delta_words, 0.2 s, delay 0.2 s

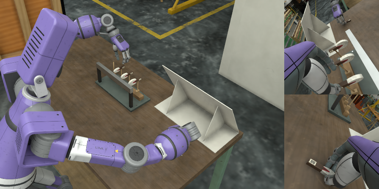R 164 1157 942, -1 100 2, -37 -2 93, 13, tips 15 32 124, 24 60 126, 6 61 125, -10 40 66. L -99 979 1378, 2 100 0, -76 2 65, 31, tips 15 -24 125, 23 -70 125, 7 -70 125, -10 -41 66. Base. Camera 1173, 1 67 75, 100 -2 0

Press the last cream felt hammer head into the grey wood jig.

R down 1 close 13t502519493i498491496m499493496r500500495 L right 0 close 1t500499500i500500500m500501500r500500500 B500500500
